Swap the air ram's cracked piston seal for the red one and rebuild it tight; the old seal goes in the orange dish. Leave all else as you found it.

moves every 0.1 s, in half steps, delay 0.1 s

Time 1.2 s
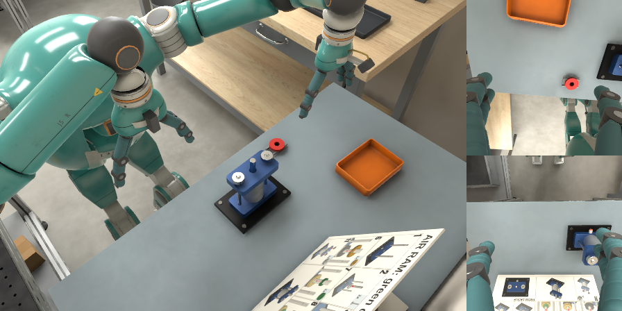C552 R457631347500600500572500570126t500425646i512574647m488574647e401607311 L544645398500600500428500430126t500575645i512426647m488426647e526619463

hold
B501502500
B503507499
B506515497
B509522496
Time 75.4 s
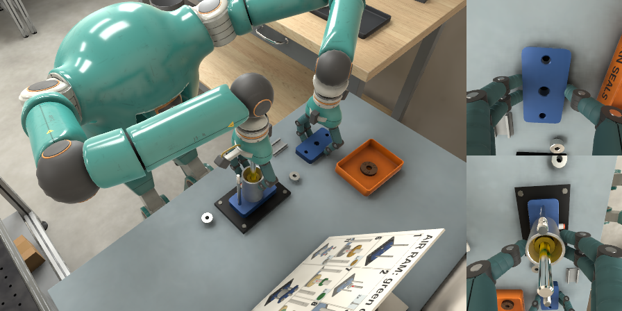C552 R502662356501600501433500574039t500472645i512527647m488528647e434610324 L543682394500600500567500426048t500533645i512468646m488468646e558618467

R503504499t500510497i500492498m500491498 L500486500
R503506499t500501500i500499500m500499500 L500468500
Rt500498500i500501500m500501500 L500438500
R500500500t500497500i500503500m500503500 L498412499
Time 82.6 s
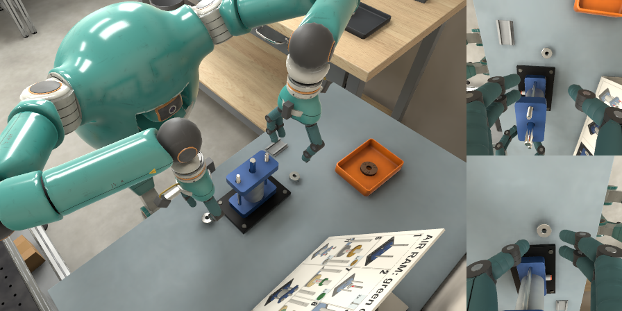C552 R476671343506600506433500574038t500472646i512527647m488527646e403616311 L526654369494600495567500425062t500540646i512461646m488461646e551608443

L513590506
L501574498
L499550497
L498524499
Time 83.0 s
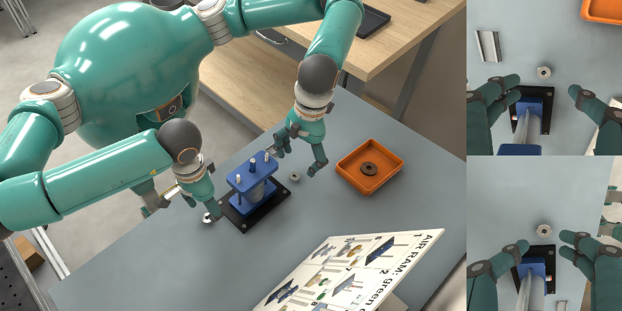C552 R476671343506600506433500574038t500472646i512527646m488527646e403616311 L527670370494600494567500425062t500540646i512461646m488461646e554614444

hold
hold
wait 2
R503518499 L500516500t500492500i500508500m500508500
R503534499 L501532498t500497500i500502500m500502500
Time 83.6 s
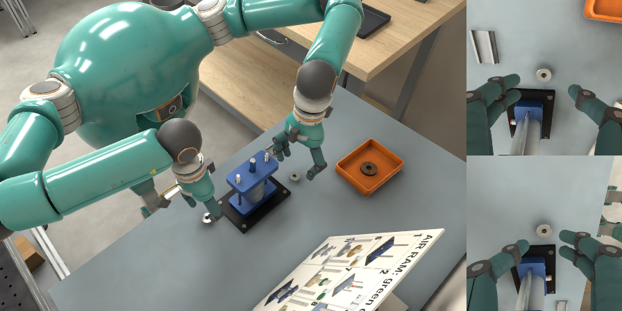C552 R476671343506600506433500574038t500472646i512527646m488527646e404617311 L527671370494600494567500425062t500540646i512462646m488461646e555615444

R501542498 L503542499t500491498i500507499m500507499e503510499
R501540498 L502540501t500495500i500505500m500505500
R500532500 L499530502t500495500
R500520500 L500522500t500497501i500504501m500504501
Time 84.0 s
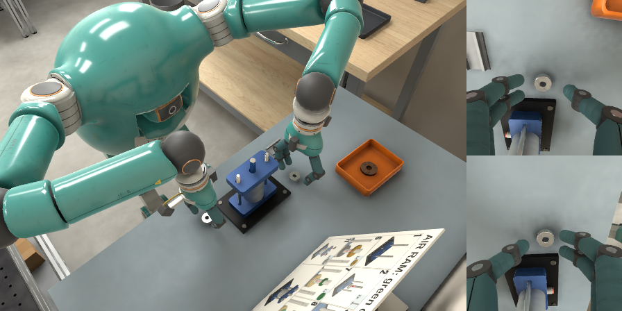C552 R476680342506600506433500574038t500472646i512527646m488527646e404621310 L528679370494600494567500425046t500532645i512469646m488468646e555618444

R500512500 L500512500t500495499i500504499m500504499
Lt500487497i500510498m500510498
Lt500500501i500501500m500501500
Lt500504501
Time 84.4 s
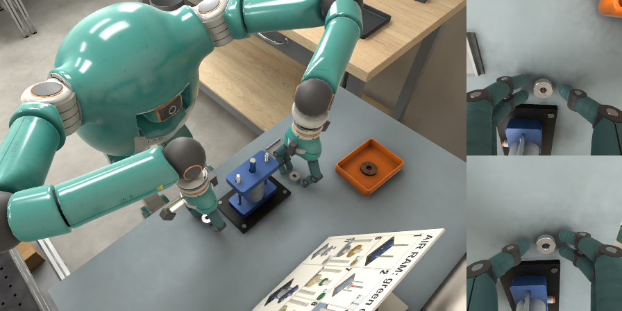C552 R476682342506600506433500574038t500472646i512527646m488527646e404622310 L528682370494600494567500425031t500523644i512475645m488475645e555618444

Rt500505499i500496500m500496500 Lt500500501i500501501m500501501
R500500500 L500502500t500496500i500504500m500504500
R500502500t500505500i500496500m500496500
Rt500504500i500496500m500496500 L500502500t500496500i500504500m500504500
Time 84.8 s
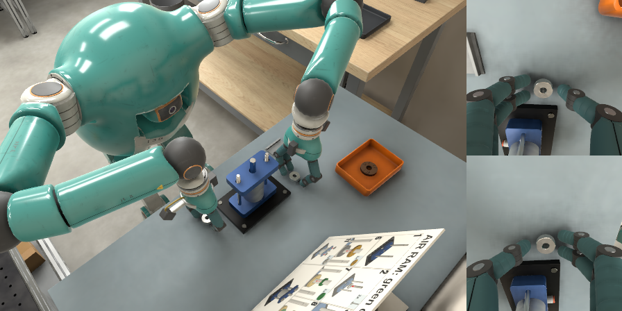C552 R476682342506600506433500574031t500476645i512524646m488524646e404622310 L528682370494600494567500425031t500524645i512476646m488476646e555618444

Rt500504500i500496500m500496500 Lt500496500i500504500m500504500
Rt500505500i500496500m500496500 Lt500496500i500504500m500504500
Rt500504500i500496500m500496500 Lt500496500i500504500m500504500
Rt500504500i500496500m500496500 Lt500496500i500504500m500504500
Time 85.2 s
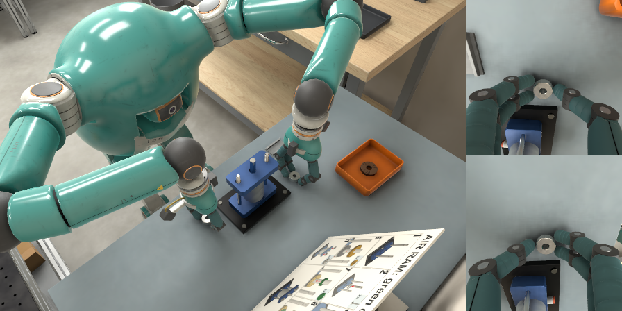C552 R476682342506600506433500574022t500481645i512520646m488520646e404622310 L528682370494600494567500425022t500519645i512481646m488481646e555619444

Rt500504500i500496500m500496500 Lt500496500i500504500m500504500
Rt500499500i500496500m500500501 Lt500501500i500504500m500499500
R500498500t500503499i500499499m500498499 Lt500498499i500501500m500501500
R500492500t500507497i500496498m500495498 L500494500t500493497i500504498m500505498
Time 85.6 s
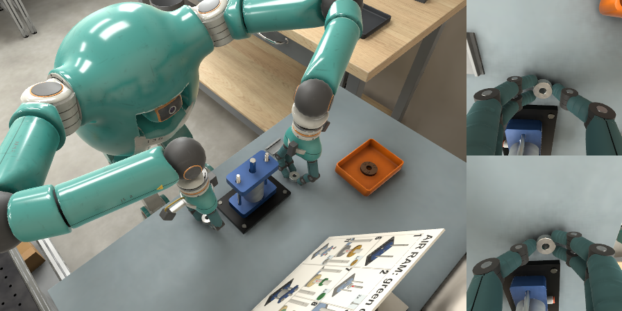C552 R476682343506600506433500574019t500482646i512517647m488518647e404622310 L528682370494600494567500425019t500518646i512483647m488482647e555619444

R500482500t500509497 L500482500t500489496i500505498m500507498
R500458500t500507497e497478505 L500458500t500492497m500505498
R502434501t500507498i500495499m500495499e494464508 L500434500t500493498m500506498
R502414501m500494498e497458512 L498414499
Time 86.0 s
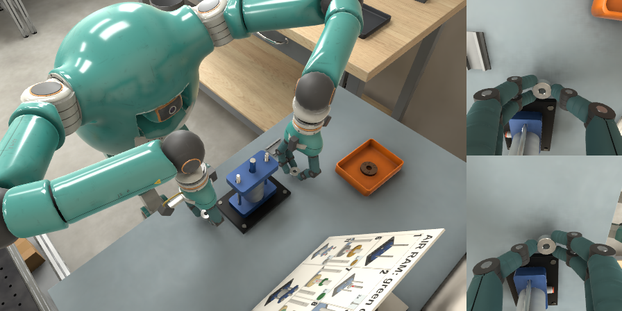C552 R477673342507600506433500574016t500484645i512517646m488517646e404617311 L528673370494600494567500425016t500516645i512483646m488482646e555615444

R503402499i500494498 L498402499i500506498
R501398498 L500398500
R502400501t500507497 L498398499
R514412507t500508497e522462519 L483410494t500492497
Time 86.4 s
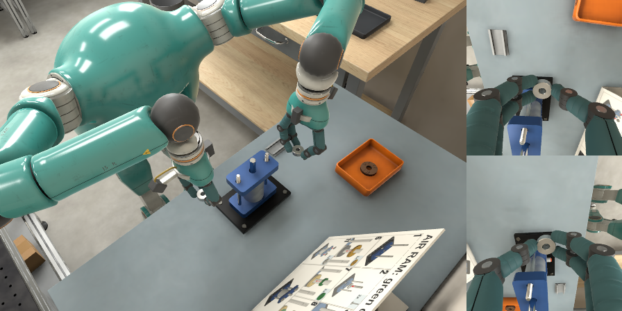C552 R477652342507600506433500574016t500484645i512517646m488517646e405609314 L527652370494600494567500425016t500516645i512483646m488483646e551607444

R532428511m500494498e538466522 L467428487
R550456517e553476523 L452458480m500507498
R560482522e560490522 L441482475i500507498
R562500523e558492523 L439498474
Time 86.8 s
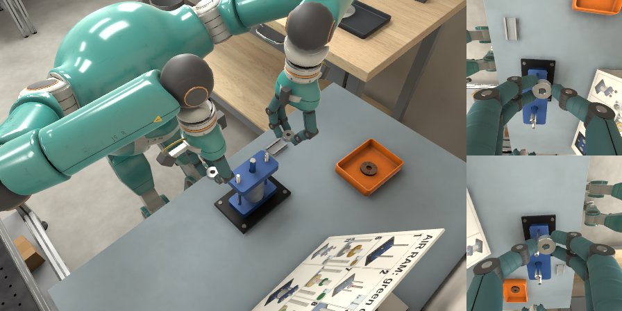C552 R487641346506600506433500574016t500484645i512517646m488517646e415604319 L517641366494600494567500425016t500516645i512483646m488483646e546601437

R555510519i500494498 L448510478t500491497
R534516512t500508497m500493498 L467514487499500502500
R515520505 L486518493m500507498
R504512502t500509497i500493498 L496514498i500508497
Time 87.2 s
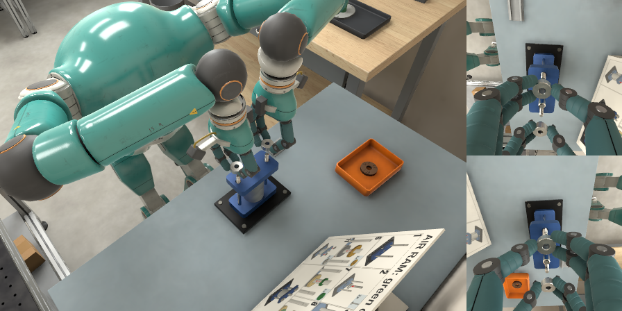C552 R495644349506600506433500574016t500484645i512517646m488517646e423604321 L510644363494600494567500425016t500516645i512484646m488483646e544601432

R500504500501500498500 Lt500491496
hold
Rt500509496
Rm500492497
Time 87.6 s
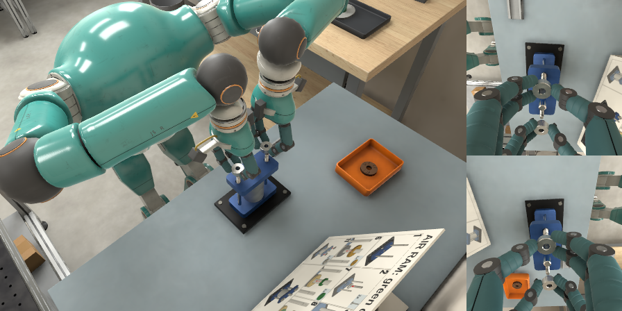C552 R495645349507600506433500574016t500484645i512517646m488517646e423605321 L510645363494600494567500425016t500516645i512484646m488483646e544602433

R500502500502500501500 L503504499503500504500
R500506500504500502500 L505508498
R501510498 L504510497504500502500
R501510498 L501508498
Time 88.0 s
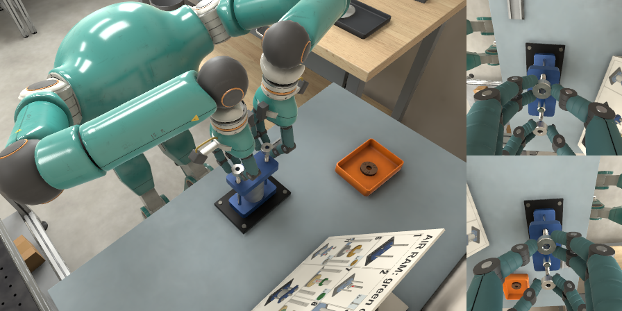C552 R495646349506600508433498574016t500484645i512517646m488517646e423606320 L510646362492600496567503426016t500516645i512484646m488483646e544603432

R500508500 L498506499
R500506500 L500506500
R500506500 L500506500
R500506500 L500506500
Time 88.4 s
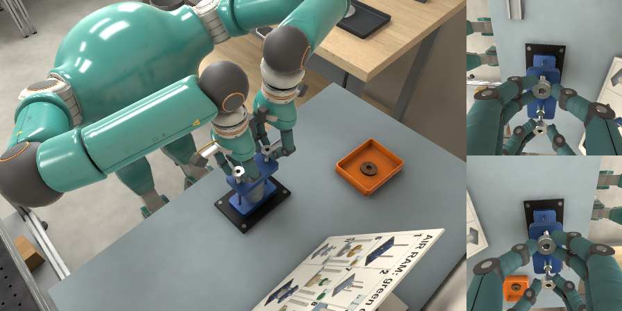C552 R495648348506600508433498574016t500484645i512517646m488517646e423607320 L510648362492600496567503426016t500516645i512484646m488483646e544604432

R500506500 L499506502
R500508500 L499508502
R500510500 L500510500e500498504
R500508500 L501510498
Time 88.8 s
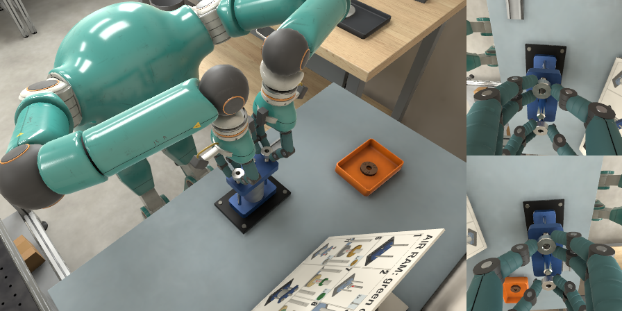C552 R495649349506600508433498574016t500484645i512517646m488517646e423607320 L510649362492600496567503425016t500516645i512484646m488483646e545604432

R500508500 L500508500
R500506500 L500506500
R500508500 L500506500
R502506501 L500506500
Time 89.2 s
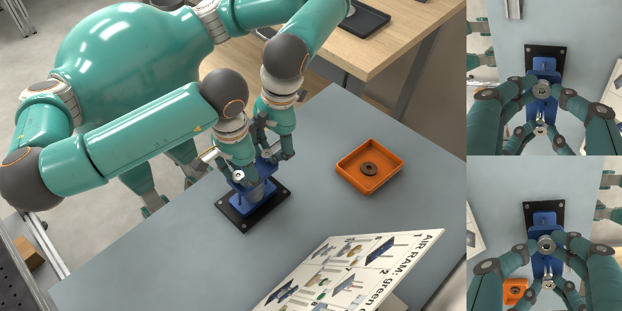C552 R495651349506600508433498574016t500484645i512517646m488517646e423608319 L510651362492600497567503426016t500516645i512484646m488483646e545604432

R502504501
Ri500492497m500493498
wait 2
R500504500t500504499i500496499m500496499 L498504499t500496499i500504499m500504499
Rt500499500i500500501m500499500 L498506499t500499500i500500501m500501500
Rt500499500i500502500m500501500 Lt500501500i500498500m500498500
R502500501t500498500i500503500m500503500 L500502500t500503500i500497500m500497500
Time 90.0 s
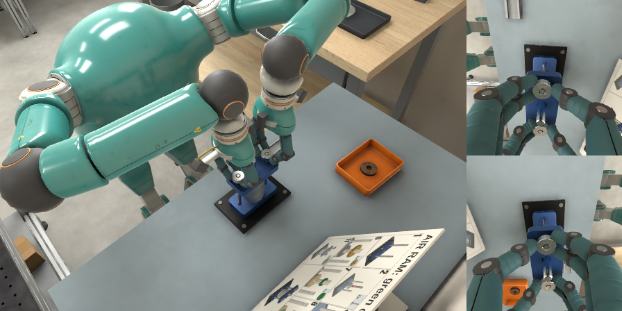C552 R495651349506600508433498574018t500483645i512518647m488518647e423609319 L510651362492600496567503426018t500517645i512483647m488482646e545604432

R498492504496500498500t500497500i500504500m500504500 L497492505495500497500t500504500i500496500m500496500
R495482511493500492500t500491500i500508500m500508500 L495482511490500493500t500509500i500492500m500492500
R489490524483500483500t500483500i500516500m500516500e476478500 L490488522480502486500t500516500i500485500m500485500
R485504533478500476500t500477500i500522500m500522500e470476499 L486502531474502481500t500524500i500478500m500478500
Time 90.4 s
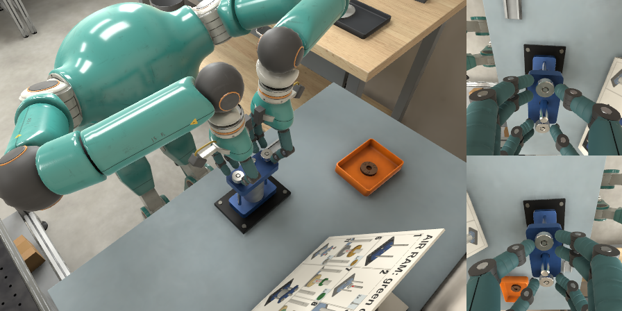C552 R494649351512599501433507574035t500474645i512526647m488526647e420606319 L509649364497599488566493425036t500527645i512475647m488474647e546602436

R481512535475498473500t500474500i500526500m500526500 L483512536471500477500t500526500i500474500m500474500
R482514534473498472500t500475500i500524500m500524500 L483514536469500477500t500525500i500475500m500475500
R485512533474500470500 L483512536469502477500t500516500
R485512533477500474500 L484512534471502477500
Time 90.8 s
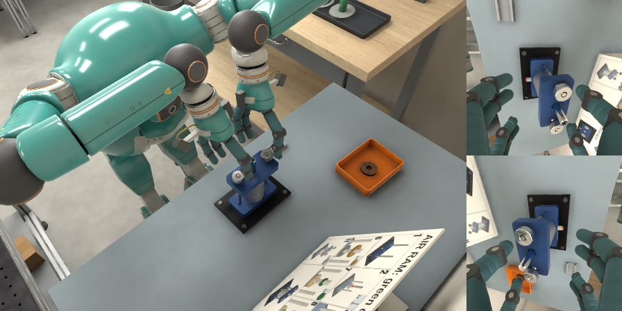C552 R491652358533593482437536569093t500444646i512554647m488554647e415602319 L506652372514593466562465430093t500556646i512446647m488445647e548600447

R487510527481500480500 L487510527477500483500
R492508518487500485500 L492508518484500488500
R496504509493500492500 L496506509
Ri500501500 L499502502498500499500
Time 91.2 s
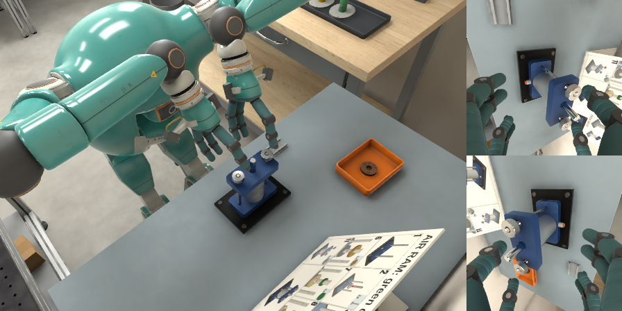C552 R489653362544586472443550565098t500442645i512557647m488557647e416600321 L504653376523586454557450435099t500559646i512443647m488443647e548599450

hold
hold
R500522491 L502520492
R501538483 L503536484
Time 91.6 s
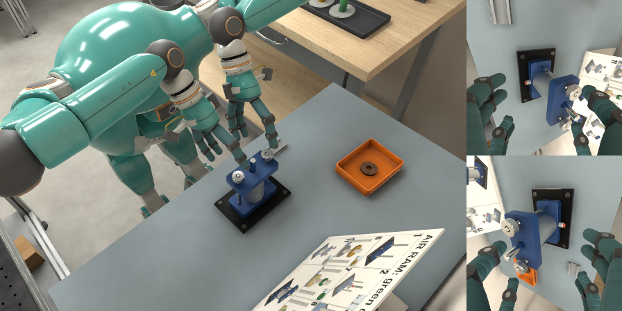C552 R489655362543586472442550565098t500442645i512557647m488557647e416601320 L504655375523586454558450435099t500559646i512443647m488443647e549599449

R498530475e485514489 L500530476
R494516471 L495516473e492500474
R484508473t500505501 L483508474t500495501
R474506479 L474502481
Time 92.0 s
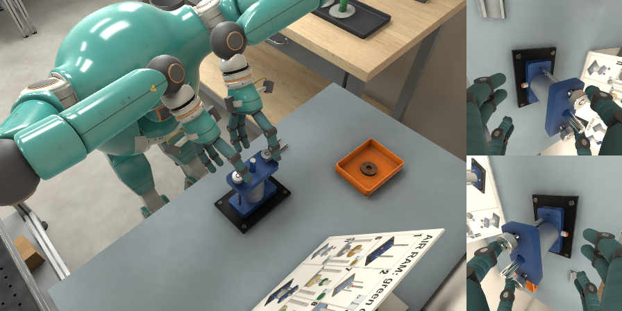C552 R489659356544585472442551564103t500437644i512557647m488557647e412603318 L504659370523586454558450436103t500563645i512443647m488443647e548600444

R468502492t500507502 L468500492t500493501
R469500505t500508502 L467498504t500491501
R474498517t500508502 L472496518t500490501
R483492527t500509502 L482492529t500490501
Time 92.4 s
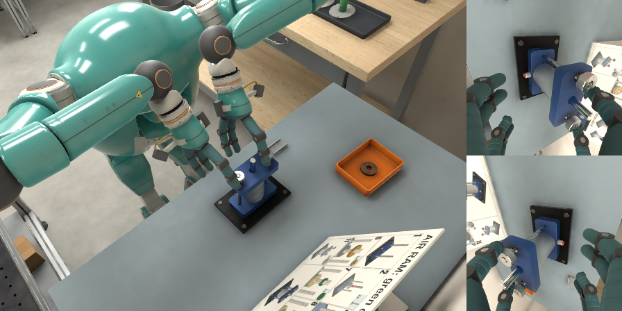C552 R482659356543586472443550565101t500439646i512557647m488557647e408603317 L498658370522586454557450435102t500562645i512443647m488443647e545599440

R496478538t500508501 L497480539t500490501
R512466541 L512468541
R538470531 L536474526t500499500
R550492506t500496499 L548494505t500503500
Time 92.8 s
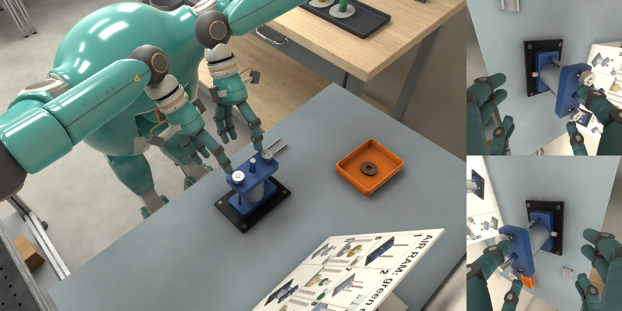C552 R485654363543586472443550565092t500448647i512557647m488557647e413600320 L500653377523586454557450435092t500552646i512443647m488443647e547597447

R535522486t500495499 L534520485t500506500e512516512
R513536477t500495499 L513536477e503512488
R498526477 L499528478
R490516473t500499500 L491516476t500500499
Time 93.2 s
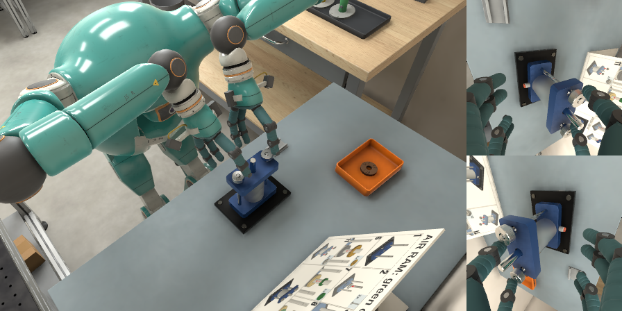C552 R490658360544585472442551564101t500439645i512557647m488557647e415603319 L505658373523586454558450436101t500561645i512443647m488443647e549600447

R481508474t500503501 L481506474t500498500
R474504479 L473504478t500496501
R468502492t500506501 L468500492t500494502
R470500503t500507501 L469498505t500492502
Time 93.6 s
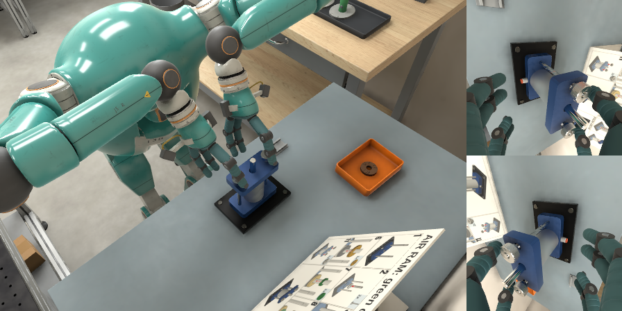C552 R486659355544586472442550564103t500437645i512557647m488557647e409605317 L501659369523586454558450436104t500564645i512443647m488443647e547600441

R474496517t500508501e487484505 L473496516t500491502
R482490529t500508501e500480509 L480492528t500490502
R493478539t500508501e515476516 L493480539t500490501
R510466544t500507501 L511470543t500491501
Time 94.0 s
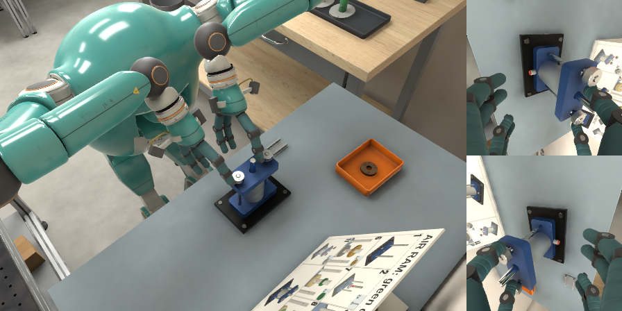C552 R481658358542586472444549566096t500444646i512557647m488557647e409601318 L496657373522586454557450434096t500556646i512443647m488443647e545598442

R538470533 L536476528t500496500
R551490509t500497500 L549494508t500502500
R535520486t500495500 L535520486t500505499
R511536476t500495500 L513534477t500506499
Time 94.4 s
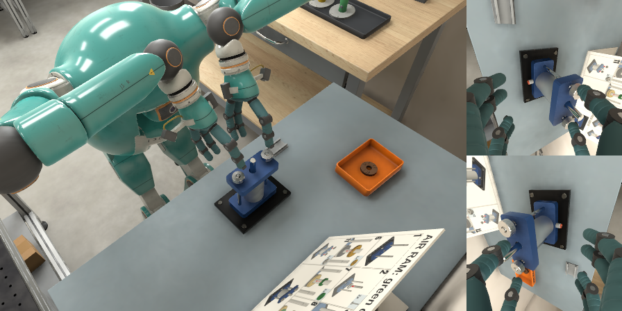C552 R489656362543586472442550565095t500445646i512557647m488557647e416601321 L504656375522586454558450435095t500554646i512443647m488443647e549600449

R496528476 L498528477e497508474
R490514473t500499500 L490516475e491498472
R482508472t500502500 L481506474
R473506478t500504500 L473504478t500495501
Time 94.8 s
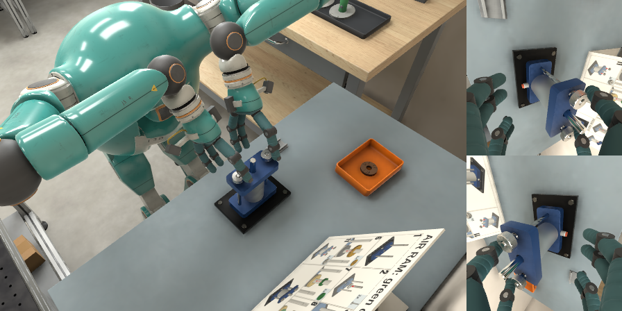C552 R489659357544585472442551564103t500437645i512557647m488557647e412604318 L504659370523586454558450436104t500563645i512443647m488443647e548601444

R468502492t500506500 L468502492t500494501
R469500505t500507501 L467498504t500492502
R474496517t500508501 L474496519t500491502
R481490526t500508501 L482492529t500490502
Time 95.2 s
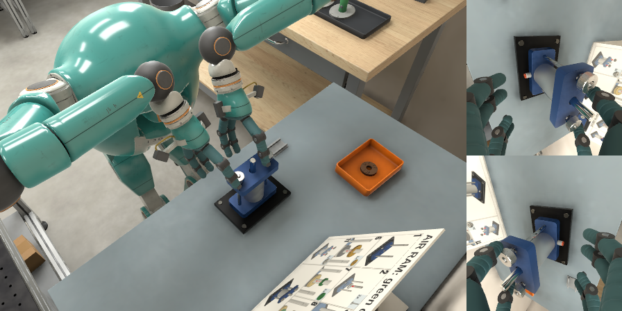C552 R483659356543586472443550565102t500438645i512557647m488557647e408604317 L498659370522586454557450435103t500563645i512443647m488443647e546599440

R493476539t500508501 L495480539t500491501
R510466544 L510468540t500494500
R538470533 L536476528
R551488509t500497500e533492513 L549490508t500502500
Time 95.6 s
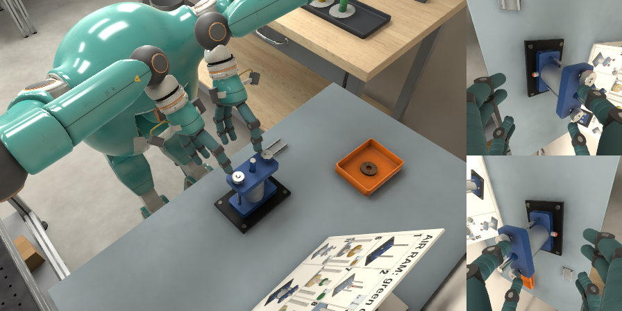C552 R485654363543586472443550565093t500447646i512557647m488557647e413600320 L500654377522586454557450435093t500553646i512443647m488443647e547598447

R534502494t500495500 L536500495t500505500
hold
R498498499 Lt500504499
R499498502
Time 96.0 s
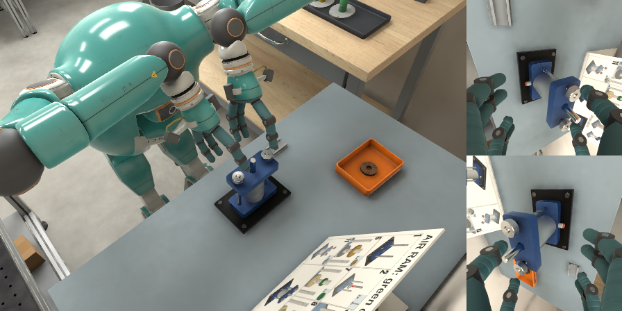C552 R489654362543586472442550565097t500443646i512557647m488557647e416600321 L504654376522586454558450435098t500557646i512443647m488443647e549600450

hold
hold
R502522492 L500518491
R501538483 L500534482e499508479
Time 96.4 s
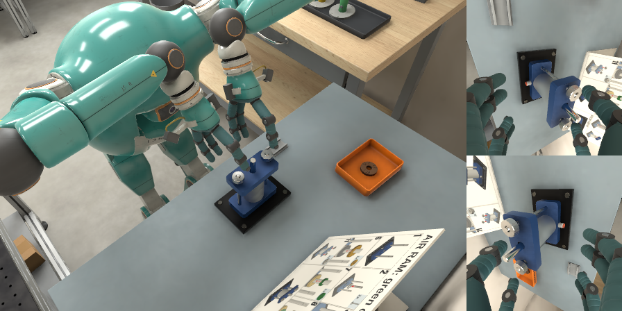C552 R489656362543586472442550565098t500442646i512557647m488557647e416601321 L504655375523586454558450435099t500559645i512443647m488443647e549600449

R498530475 L498530475
R491516472t500501500 L494516475
R482508472 L485510475t500495502
R476506480t500505501 L476506480t500493502
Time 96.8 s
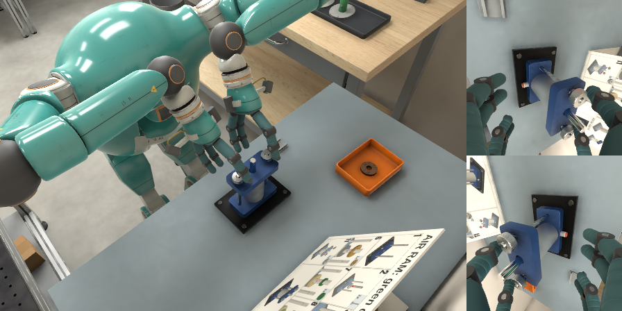C552 R488659357544585472442551564103t500437645i512557647m488557647e412604318 L504659370523585453558450436104t500564644i512443647m488443647e548601444

R470502493t500507501 L470504493t500492502
R470500503502500501500t500508501 L470500503t500491502
R474496517t500509501 L474498517t500490502
R482492529t500509501 L482494529t500489502
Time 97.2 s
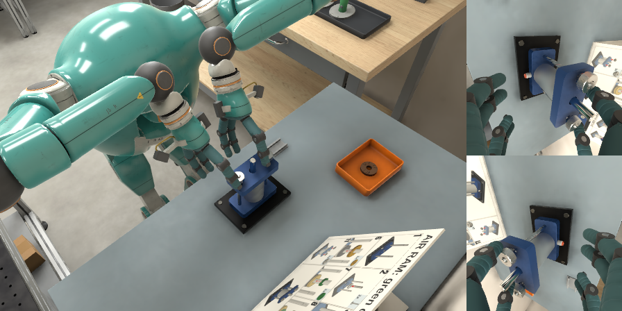C552 R483659356543586473442550565101t500439645i512557647m488557647e408604317 L498659370522586454557450435102t500562645i512443647m488443647e546600439

R495476539t500508501 L497480540t500490501
R511464543t500507501e525468523 L512468541t500493500
R538470531e534476522 L536476526
R552494507t500497500 L551494504t500503500
